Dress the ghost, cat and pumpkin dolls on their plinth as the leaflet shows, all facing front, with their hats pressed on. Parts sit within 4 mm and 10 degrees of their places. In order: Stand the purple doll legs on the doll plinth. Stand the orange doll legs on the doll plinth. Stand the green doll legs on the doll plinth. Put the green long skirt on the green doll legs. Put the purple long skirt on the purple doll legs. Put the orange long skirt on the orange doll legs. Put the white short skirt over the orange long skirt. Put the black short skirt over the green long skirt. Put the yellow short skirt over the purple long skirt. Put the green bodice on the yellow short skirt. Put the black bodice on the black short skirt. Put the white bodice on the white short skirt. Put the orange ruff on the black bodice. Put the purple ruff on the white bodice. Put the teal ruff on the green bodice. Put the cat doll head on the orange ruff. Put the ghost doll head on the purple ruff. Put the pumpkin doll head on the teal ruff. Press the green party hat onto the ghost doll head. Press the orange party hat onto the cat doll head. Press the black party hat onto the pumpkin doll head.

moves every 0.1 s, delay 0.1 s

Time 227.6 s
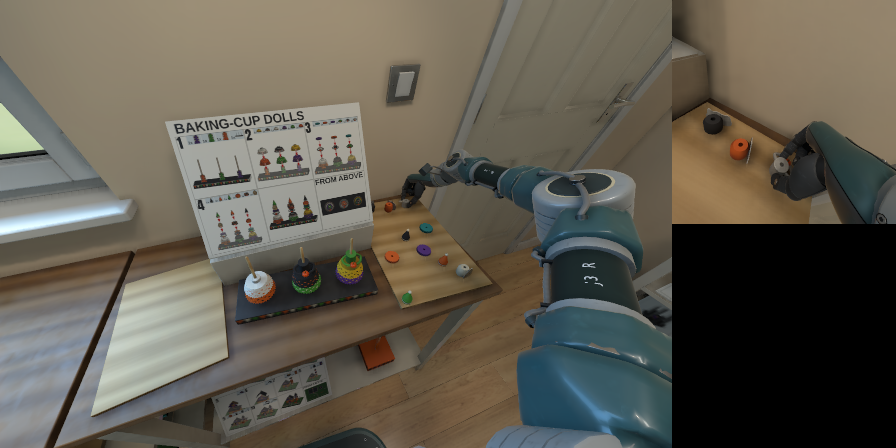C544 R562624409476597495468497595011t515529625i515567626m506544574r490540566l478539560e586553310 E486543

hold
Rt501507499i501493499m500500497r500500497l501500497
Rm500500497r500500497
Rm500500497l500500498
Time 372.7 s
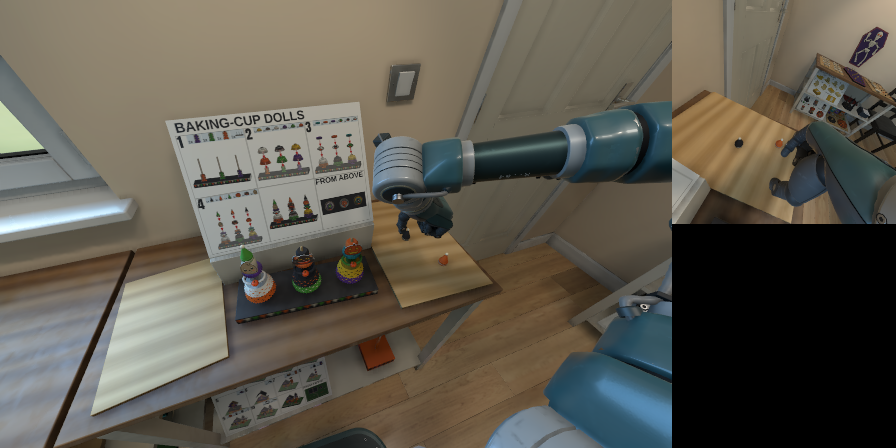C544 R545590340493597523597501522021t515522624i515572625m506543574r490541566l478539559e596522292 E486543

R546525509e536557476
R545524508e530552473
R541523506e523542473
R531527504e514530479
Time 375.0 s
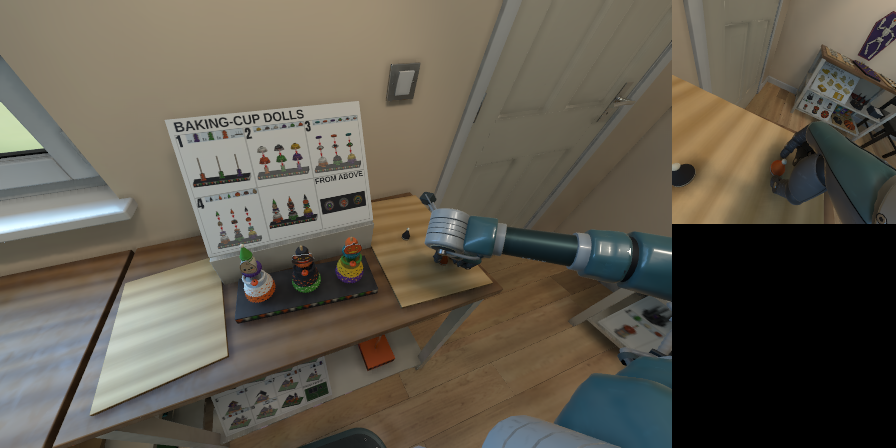C544 R574623345494597524597500522017t515525624i515571626m506543574r490540565l479539559e614554279 E486543

R499505498500501500500e501504500
Re500505500
hold
hold
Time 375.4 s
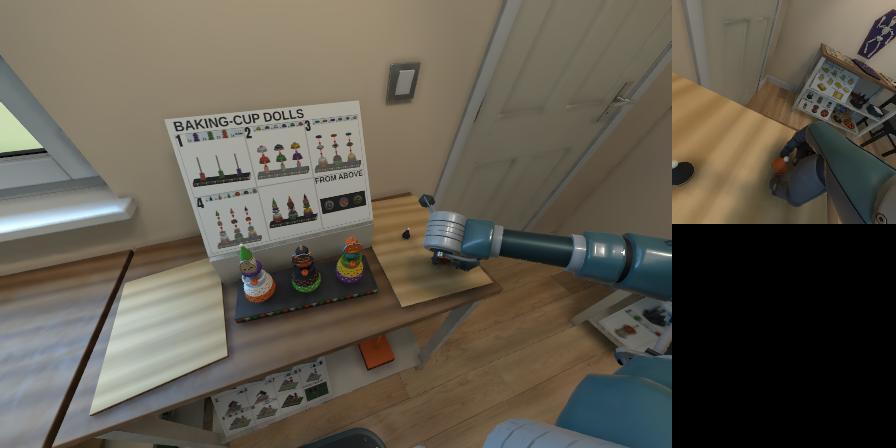C544 R574625345495597524598500522019t515523624i515571625m506543574r490540566l479539560e614555280 E486543

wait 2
Rt500505500i499495500
hold
Ri500494500
Rt500503500i500494500
Rt500503500i501494500
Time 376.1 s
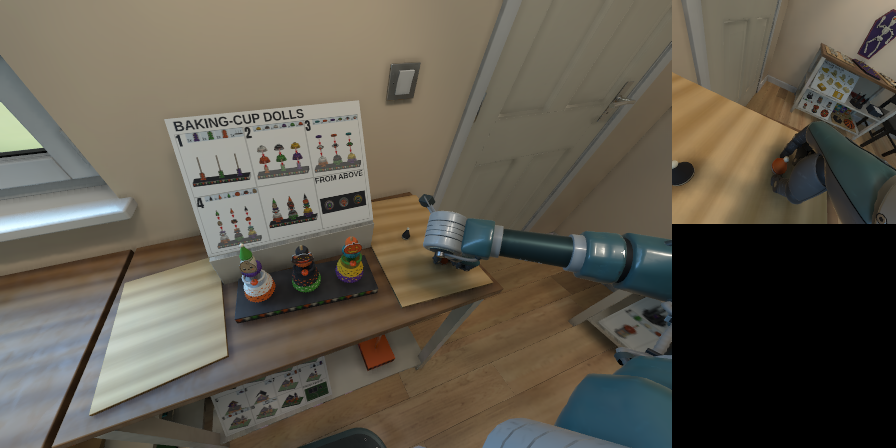C544 R574625345495597524598500522013t515527624i515566626m506543574r490540566l479539560e614555280 E486543

Rt500501500i500498499
Rt501503499i501495498m500500499r500500499l500500499
Rt501505499i501494498m500500497r500500497l500500497
Rl501500497
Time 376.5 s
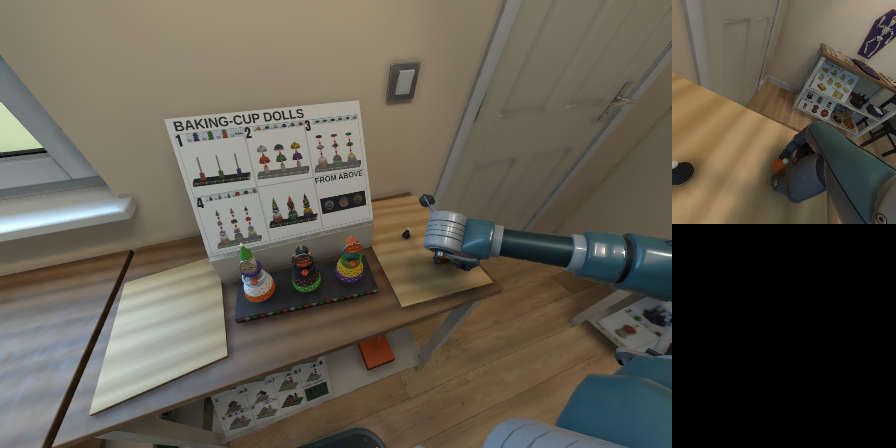C544 R574625345495597524598500522011t515527624i515563625m506543574r490540566l479539560e614555280 E486543

Rt500506499m500500497r500500497
Rm500500497r500500497l500500498
Rm500500497l500500498
hold
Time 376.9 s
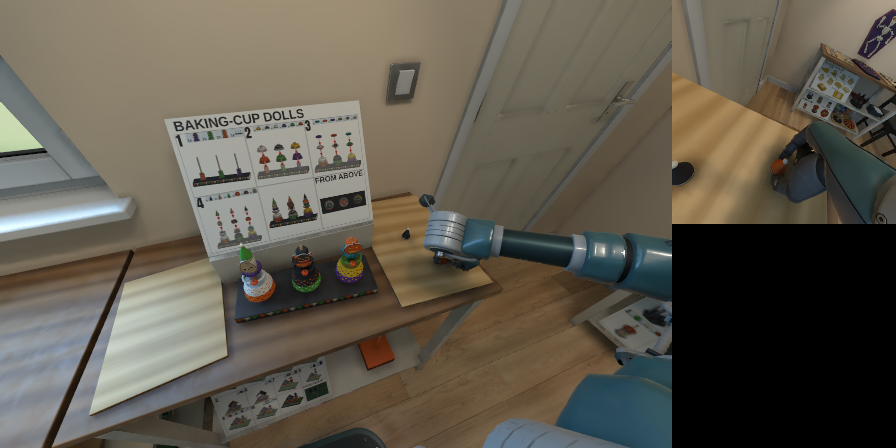C544 R574625345495597524598500522010t515528624i516563625m506544570r490540562l479539556e614555280 E486543

R500497499m500500497r500501498l500501498
R500493499
R499487499
R499479499
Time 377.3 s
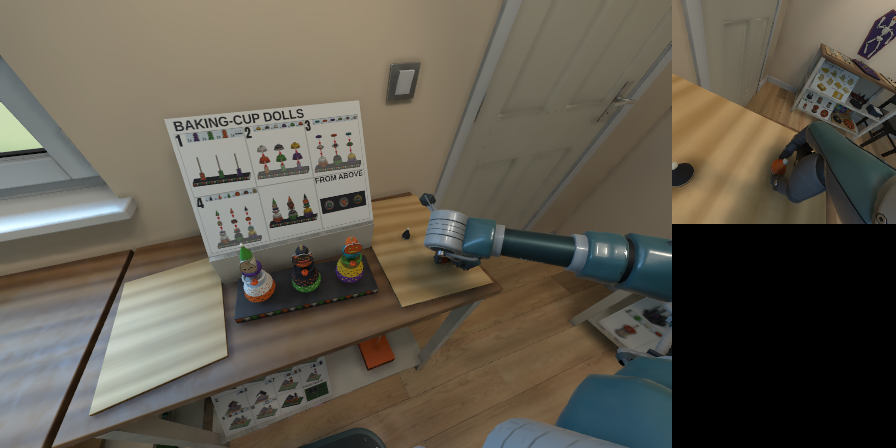C544 R574624345495597523598500522010t515528624i516563625m506544567r490541559l479540554e614555279 E486543

R498470499
R495462499
R489457497
R481454494
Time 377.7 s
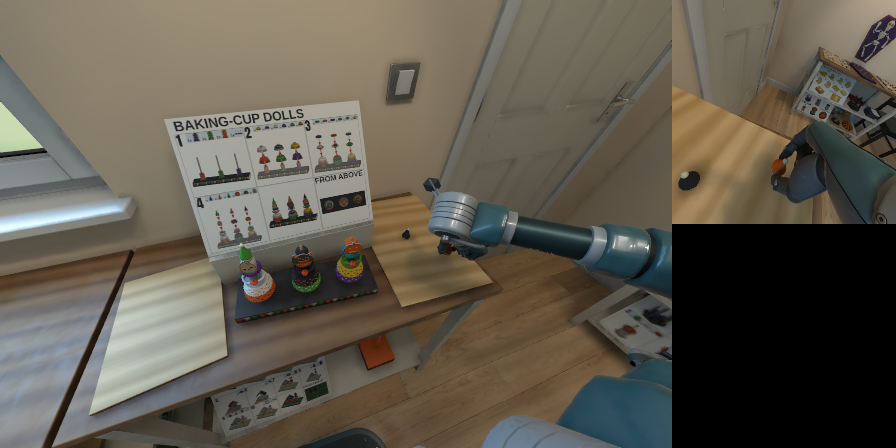C544 R573612345494597524598500522010t515528624i516563625m506544566r490541559l479540554e615554278 E486543

R475453493
R474454492
R471457492e488478517
R466462492499499501500e483469519
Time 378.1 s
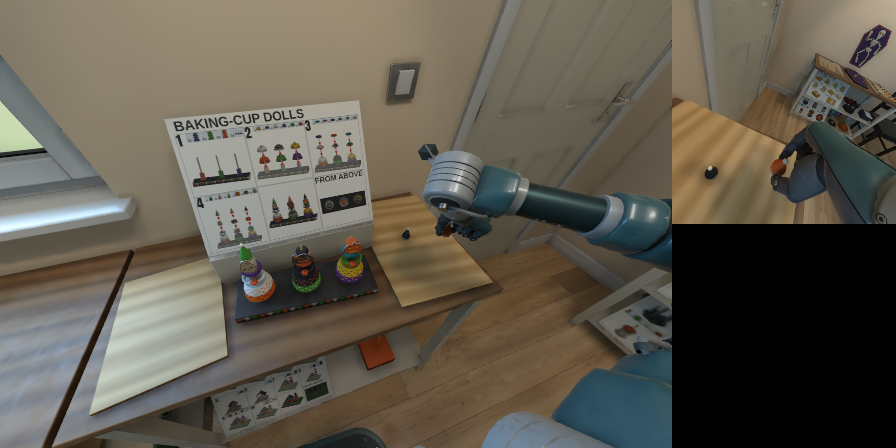C544 R564592343495597524598500522010t515528624i516563625m506544566r490541559l479540554e612548283 E486543

R459472492e477463522
R453484491e469459524
R449492490e462455523
R447494489e457453520
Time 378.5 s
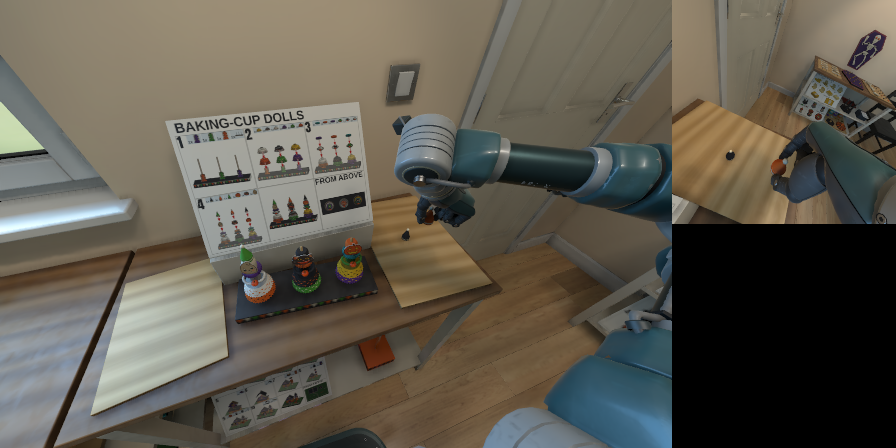C544 R548581339494597523597501522010t515528624i516563625m506544566r490541559l479540554e601534293 E486543

R447494489500500501500e453455516
R448494488e451462514
R448496488499500501500e452473515
R447498488e449476512
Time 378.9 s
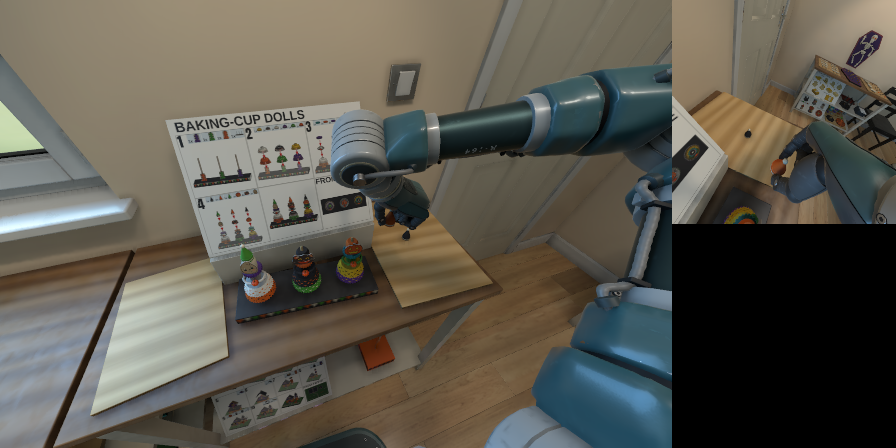C544 R526579335494597523598501522010t515528624i516563625m506544566r490541559l479540554e581514300 E486543

R448500488e448478507
R451502488t502506498i500496499e451485506
R455504489e457494508
R459505491e461499508
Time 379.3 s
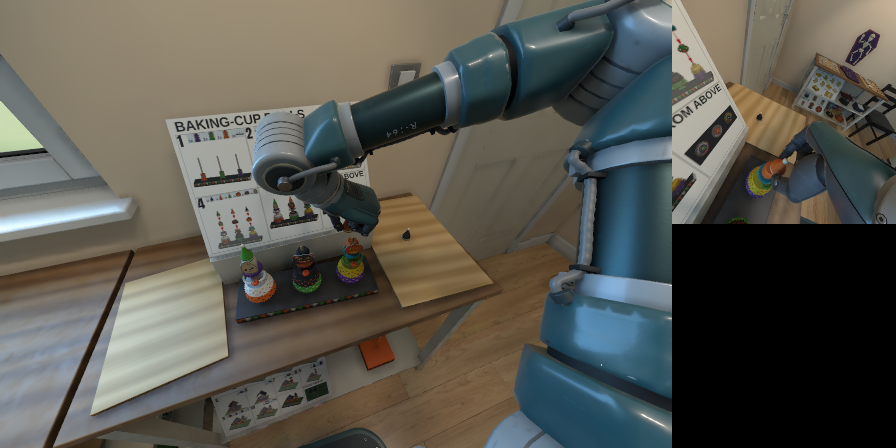C544 R504578330493597523598502522010t515528624i516563625m506544566r490541559l479540554e558505304 E486543

R464505492500499501500e466501507
R469506492t500504499i501495499e471502505
R475507493500500501500e476503504
R481508495
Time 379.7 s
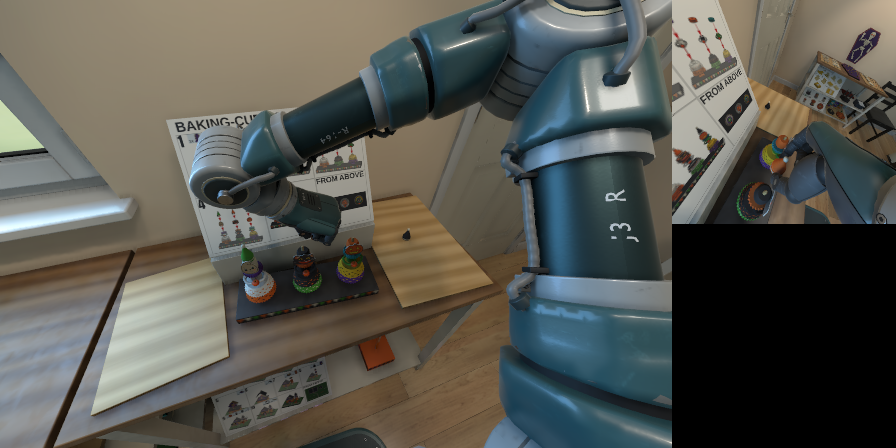C544 R489581327493597523597502523010t516529624i515563625m506544566r490541559l479540554e542505307 E486543

R488507497
R494506498
R498504498
hold
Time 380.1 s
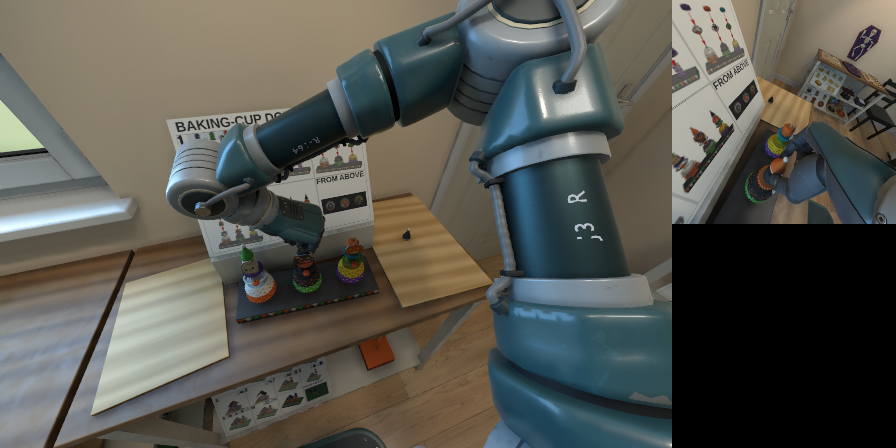C544 R483584326492597522597503522010t516529624i516563625m506544566r490541559l479540554e536506308 E486543

R499500499
hold
hold
Rt499505500
hold
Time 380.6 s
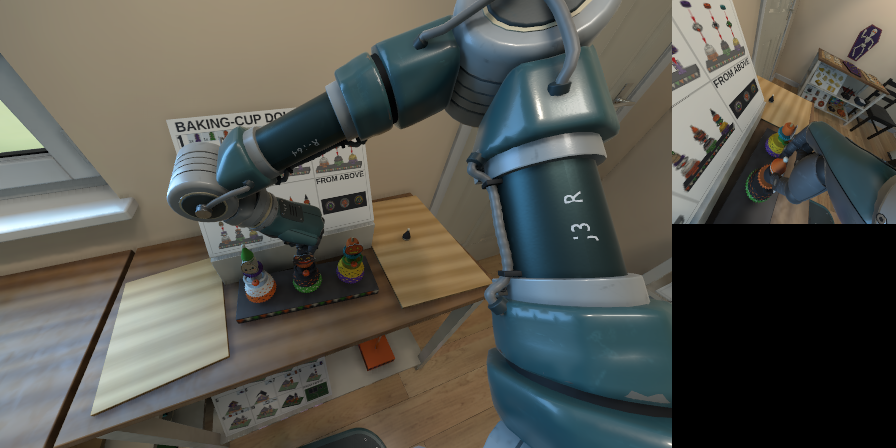C544 R483585326492597522597503522010t516529624i516563625m506544566r490541559l479540554e536507308 E486543

hold
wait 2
R499500498
R499501498499500499500
R499502497499500498500
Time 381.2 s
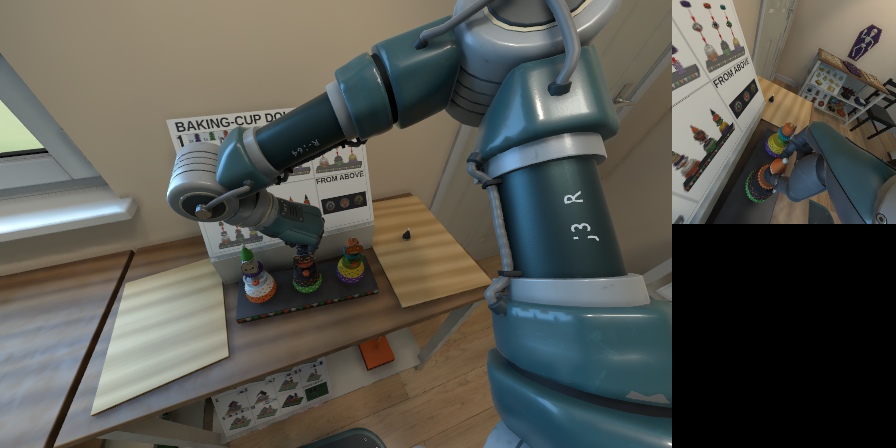C544 R483585326492597522597503522010t515529625i516563625m506544566r490541559l479540554e536507308 E486543

R499501498499500498500
R499500498
R499500498500500499500
hold
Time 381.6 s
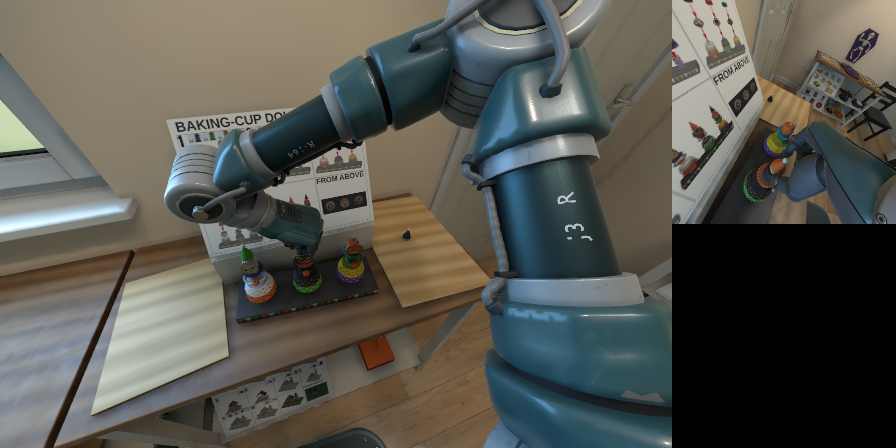C544 R483586325494598521597501522010t515529625i516563625m506544566r490541559l479540554e535507309 E486543

hold
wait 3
R500500500
hold
R500501500
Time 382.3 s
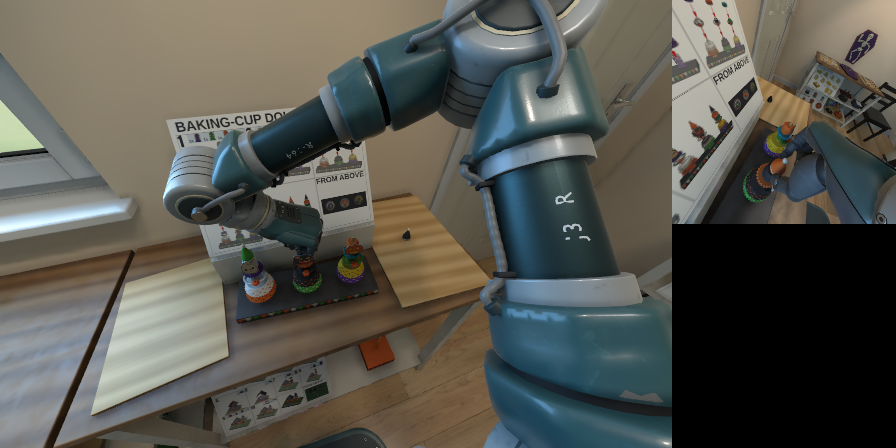C544 R483586325495598521597500522010t515529625i516563625m506544566r490541559l479540554e534507309 E486543

hold
hold
hold
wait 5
R499501499
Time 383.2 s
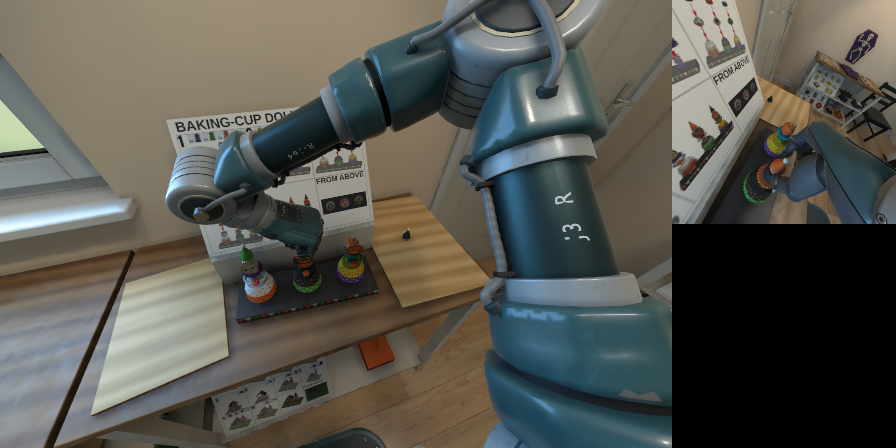C544 R483586325495598521597500522010t515529625i516563625m506544566r490541559l479540554e534507309 E486543

R499502499
R499503499
R499503499
R500503498
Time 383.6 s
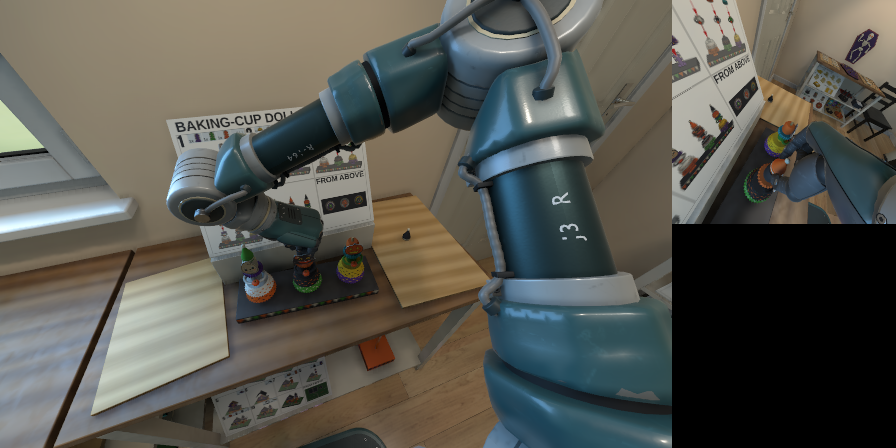C544 R483587326495598521597500522010t515529625i516563625m506544566r490541559l479540554e534508309 E486543

R500503498
R500503498
R500503499
hold
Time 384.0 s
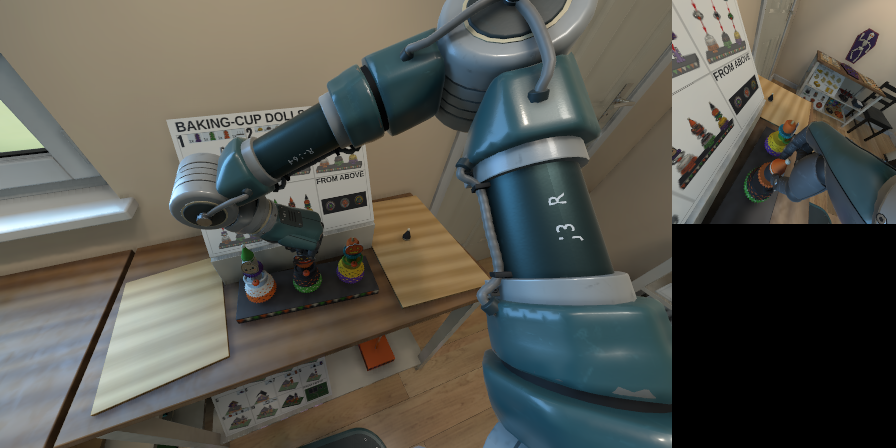C544 R483588325495598521597500522010t516528625i516563625m506544566r490541559l479540554e534508309 E486543

hold
hold
hold
hold
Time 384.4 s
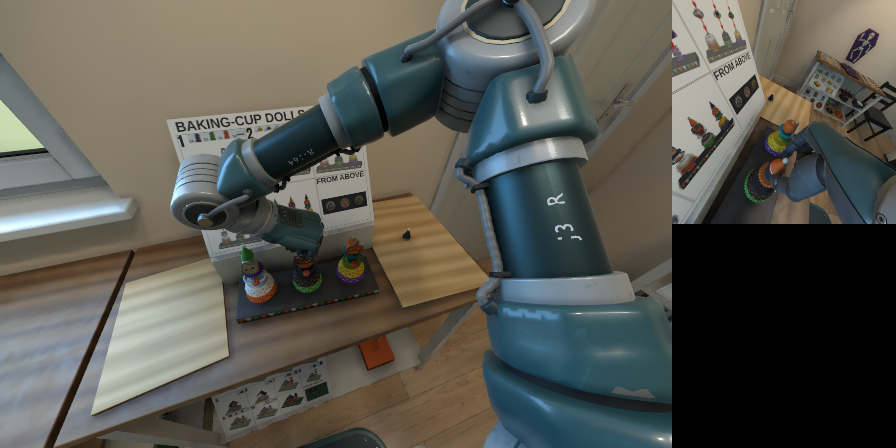C544 R483588325495598521597500522010t516528625i516563625m506544566r490541559l479540554e534508310 E486543

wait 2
R500501498t501511497i501492498
R500502498t501516495i502486496m500501499r500501499
R500503499t501518494i502485495m500501498r500501498l500501498
R500504499m500501498
R499504499m500500498r499501498
R499505499t500517495
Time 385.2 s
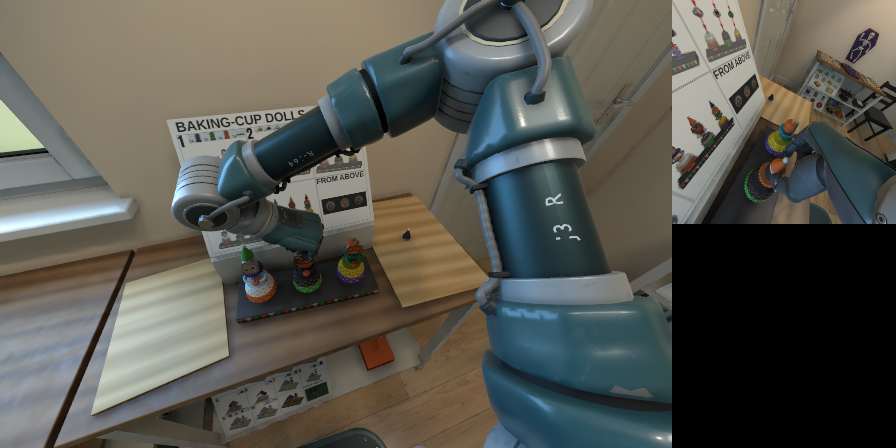C544 R483589326495598521597500522010t516529624i516561625m506545564r490542557l478541552e534509310 E486543

Rm500500499
R499506499
hold
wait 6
Rt500512496i502490497r500501499l500500499
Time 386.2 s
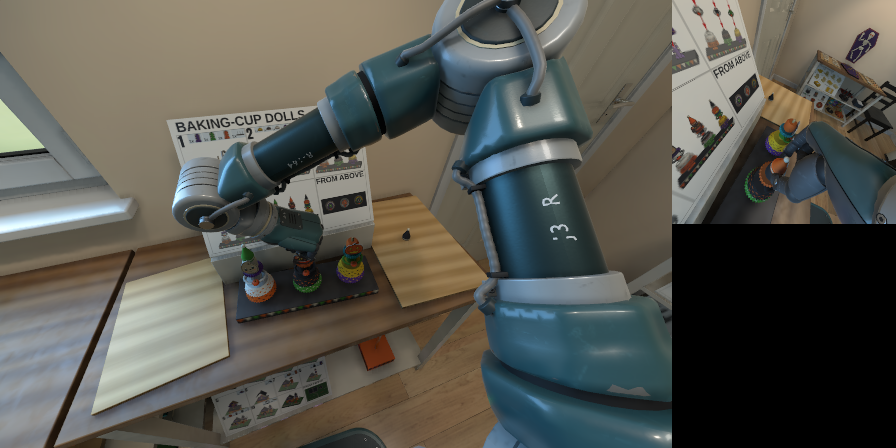C544 R483589326495598521597500522009t516529624i516562625m506545563r490543556l478541552e533509310 E486543

Rt500510497i501493498
R500503498t499507498i500495499
R500501499t499506499i500495499l501500500
R500499499t499505499i500496499m500500501r500499501l501500501
R500498498t499504499m500500502r500499502l501499502
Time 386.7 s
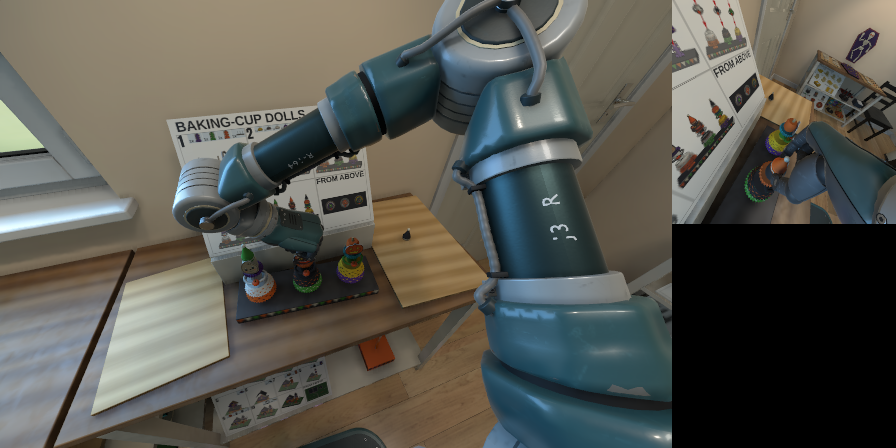C544 R483590326495598521597500522010t516528624i515563625m506545563r490543556l478541551e533509310 E486543

R500497498t499504499i500497499m500499503r500499503l501499503
R499496498t499503499m500499503r500499503
R499495498i500498500m500500503l500500502
R499495499t500503500r500499502
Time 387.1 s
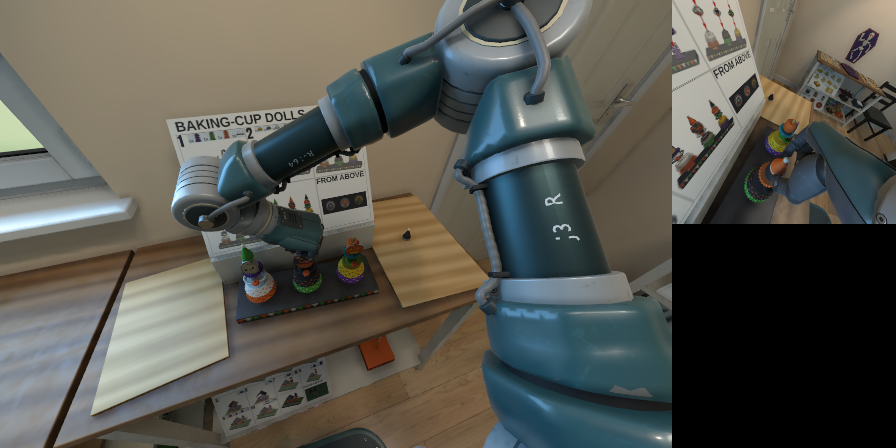C544 R483589325495598521597500522011t515527624i515563625m507544566r490542559l479540553e534509310 E486543

Rt501503500m500500502l500500501
Rt501504500i500496499m500500502l501499501
Ri501496499r500500501
hold
Rt502503499l500500501
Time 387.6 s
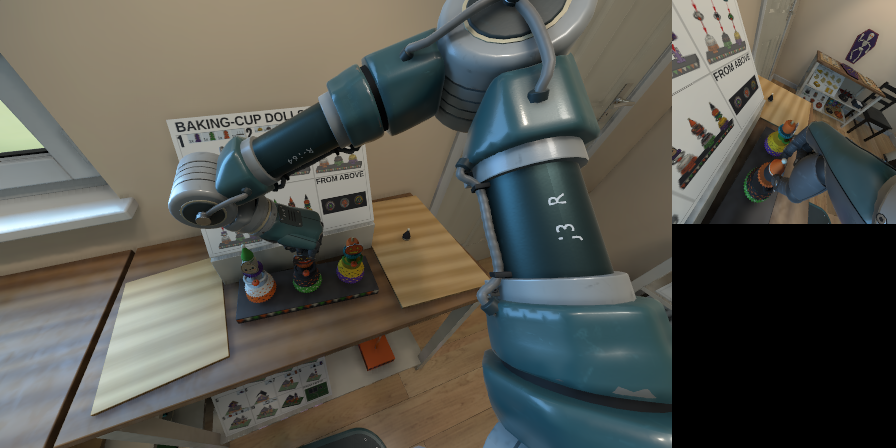C544 R483588325495598521597500522010t514528624i516563626m507544569r490541562l479540556e534508310 E486543

hold
Rm500500501
hold
Rt501503500i500497500
Rt500501500i500499500
Rt500499500i500501500m500500499
hold
Rt501498500i500502500
Rt501497500i500503500
Rt501494500i500507500m500500501r500500501
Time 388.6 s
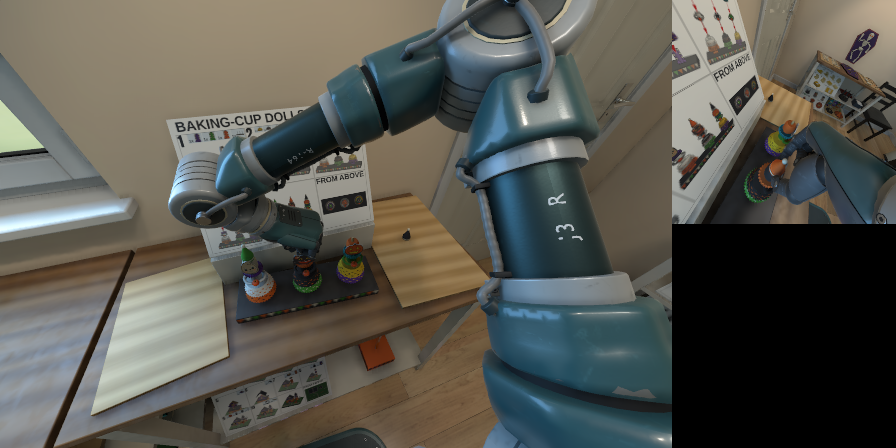C544 R483588326495598521597500522014t514526624i516565626m507544569r490541562l479540556e534508310 E486543

Rt500496500m500500502r500500502l500500502
Rt500499500
Rm500500502r500500502
Ri499500499m499500502r500500502l500500501
Rm499500502l500500501
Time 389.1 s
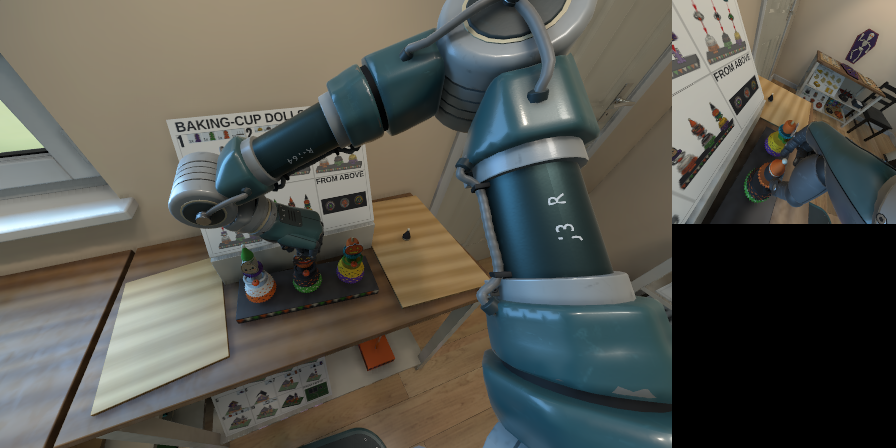C544 R483588325495598521597500522020t515522624i515571626m506544572r490541565l478540558e534508310 E486543

Rm500500502r500499501
Rr500499501
hold
R499499499l501499501
R499494499
R500487499
R501476499
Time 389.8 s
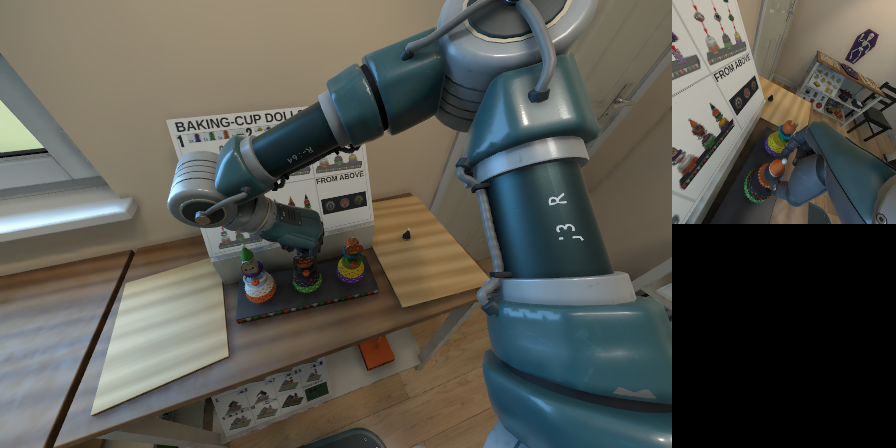C544 R483587325495598521597500522020t515522624i515571625m507544574r490540566l479539560e534508309 E486543

R505469501500499500500e512484488
R520472506501497500500e524477481
R537481510501495500500e540483483
R547491512501493500500e552495489
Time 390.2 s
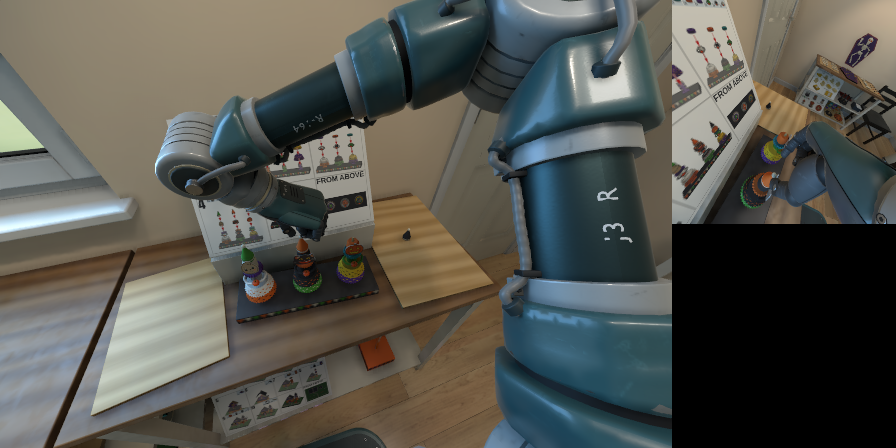C544 R487576327494598521597500524020t515522624i515571625m507544574r490540566l479539560e540501304 E486543

R550498513500492500500e555504492
R549501513501493500500
R548502512501493500500
R548503512501493499500
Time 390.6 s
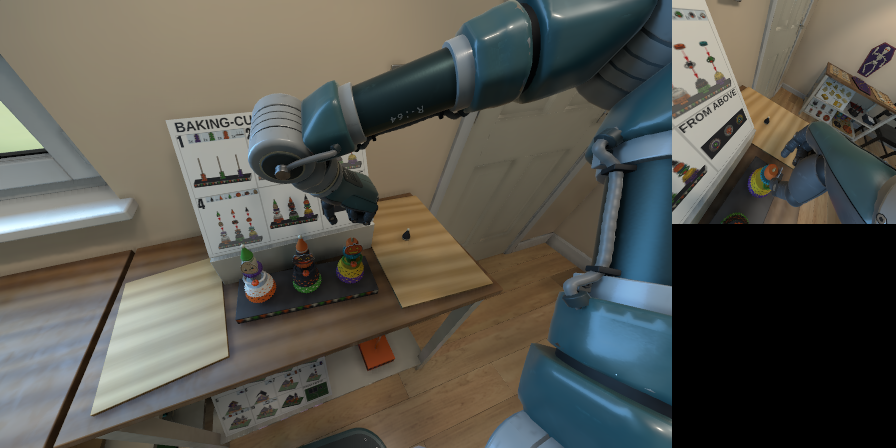C544 R507574333491597521594501535020t515522624i515571625m507544574r490540566l479539560e563502300 E486543

R548504514501493499500
R546509519501494499500
R544515523501495500500
R541519525501496500500
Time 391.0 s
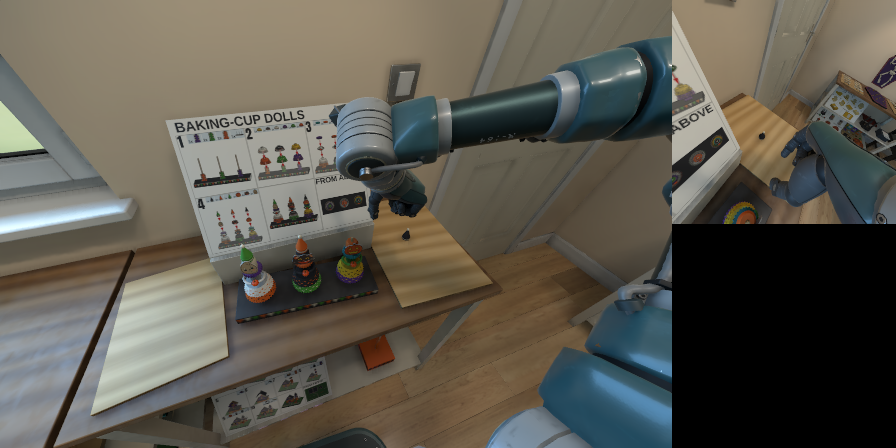C544 R528576340489597521590501544020t515522624i515571625m507544574r490540566l479539560e586511294 E486543

R540520524501496500500e537543490
R539520524501495499500e536552491
R538522525501495500500e530549490
R531526527501497500500e519539493
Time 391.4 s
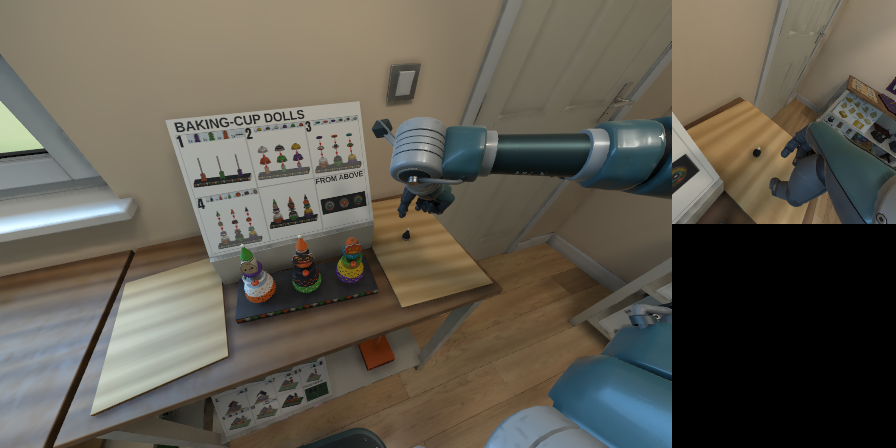C544 R545585351487597520586501551020t515522624i515571625m507544574r490540566l479539560e602529290 E486543

R521531529501498500500e508527500
R508536528e498520510
R498537524e492513516
R494537517e490510516
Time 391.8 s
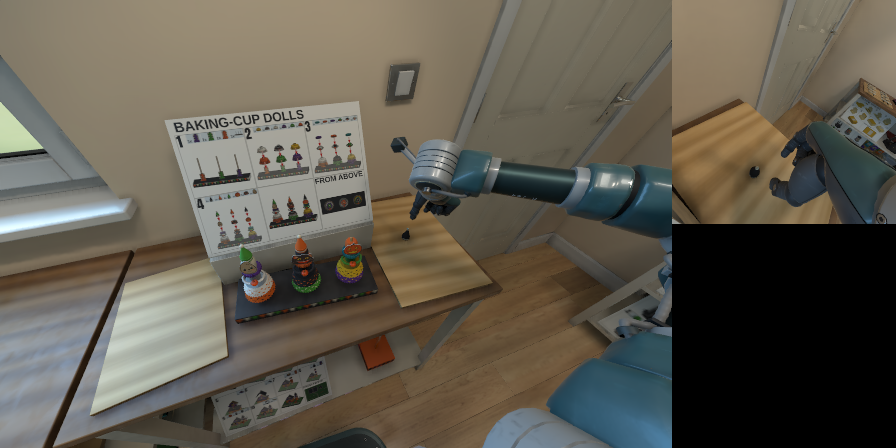C544 R555598363486597520584501554020t515522624i515571625m507544574r490540566l479539560e606541290 E486543

R494535511501500500500e491507513
R497532505
R499527502
R499522500501500500500e499514504
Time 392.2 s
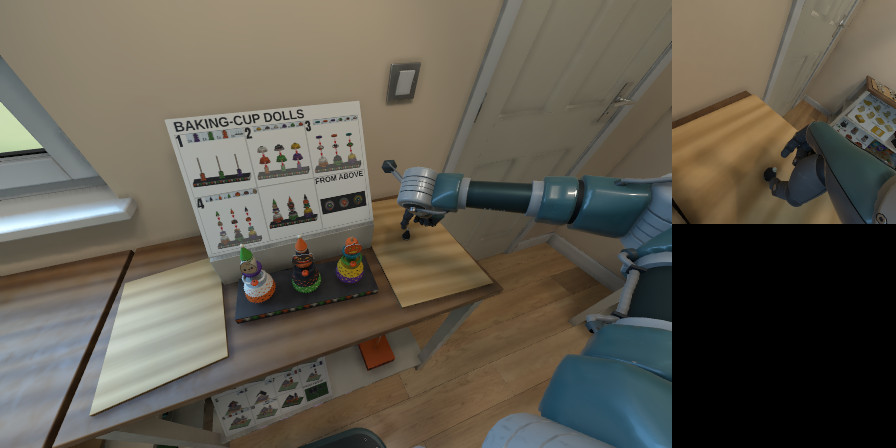C544 R554613368487597520584500554020t515522624i515571625m507544574r490540566l479539560e602545295 E486543

R498516500e501513502
R500511499
R500506499
R499503499
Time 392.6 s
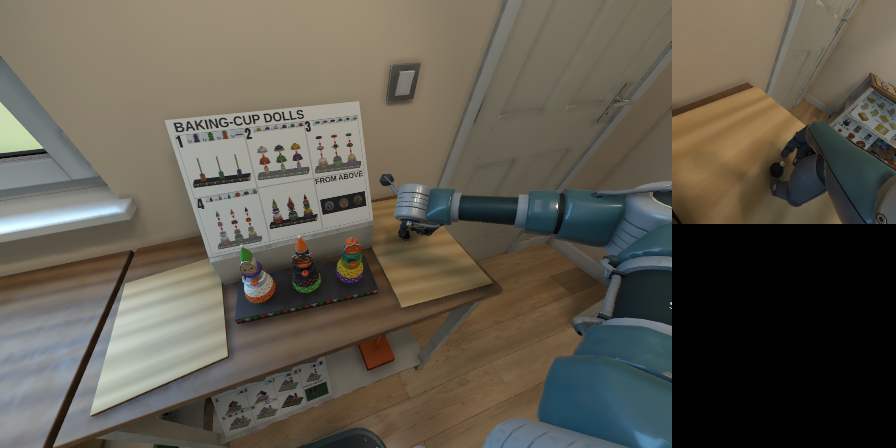C544 R554621369487597521584500554020t515522624i515571625m507544574r490540566l479539560e602549297 E486543

hold
hold
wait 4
R501501499t501502500i501498500
R502503499t501506499i501495499m500500498r500500498l500500498
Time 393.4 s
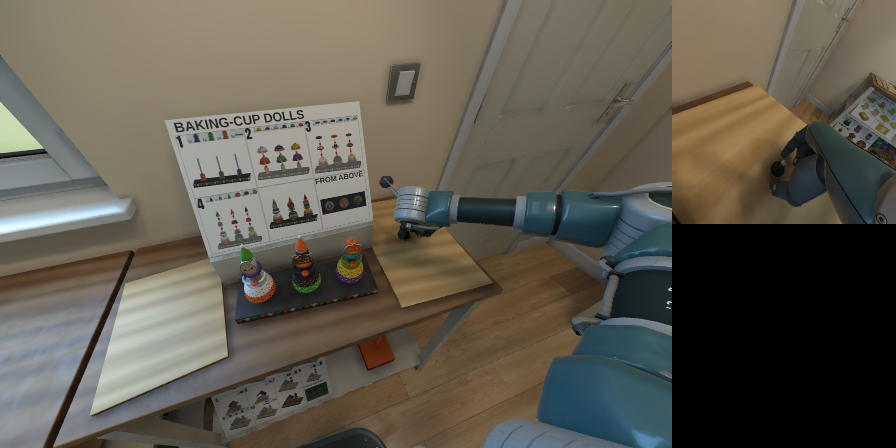C544 R554622369487597521584500554020t515523624i515571625m507544574r490540566l479539560e601550297 E486543

R501505499t500502500i500499500m500500501r500501500l500501500
R500505499t500498500
R499504499r500500501l500500501
R499504498i500501500
